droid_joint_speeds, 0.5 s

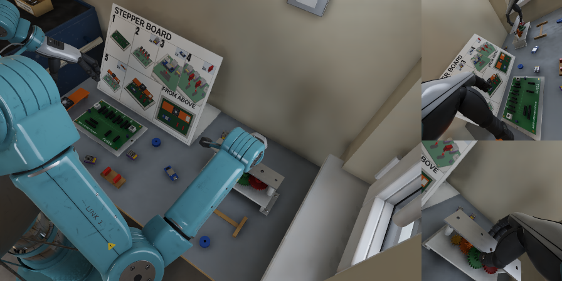R joints -21 31 42 110 43 -69 -3, 308 -550 129, 0 0 -100, 95 -32 0, 40, tips 15 21 124, 22 75 125, 4 76 125. L joints 39 20 -59 119 33 -80 18, 367 -15 180, 0 0 -100, -59 80 0, 96, tips 15 12 123, 21 -106 124, 4 -106 125. Torso joints 406. Base. Camera -119 -539 786, 57 12 -81, 31 -95 7

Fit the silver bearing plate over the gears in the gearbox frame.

[-0.02, 0.02, 0.00, -0.03, 0.07, 0.03, -0.09, 0.74, 0.000, 0.000, 0.000, 0.000, 0.000, 0.000, 0.000, 0.000, 0.000, 0.00, 0.00, 0.00, 0.00, 0.00, 0.00, 0.00, 0.00, 0.000, 0.000, 0.000, 0.000, 0.000, 0.000, 0.000, 0.000, 0.000, 0.000, 0.000, 0.000, 0.000]
